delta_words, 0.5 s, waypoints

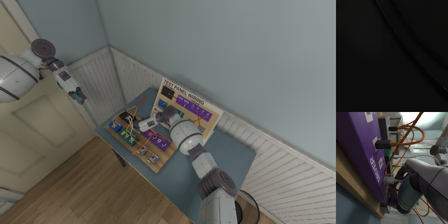R -173 849 552, -65 55 53, -68 -11 -72, 0, tips 23 43 132, 27 70 136, 9 56 79. L -440 607 525, 0 100 0, -82 0 57, 10, tips 24 -37 133, 26 -79 136, 8 -55 93. Base. Camera 910, 3 80 61, 100 -3 0

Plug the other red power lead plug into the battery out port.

R right 1 down 9 away 1 tipaway 0t503518491i504482489m500500500 L away 1 tipaway 0 open 1t500500500i500500500m500500501 B500500500
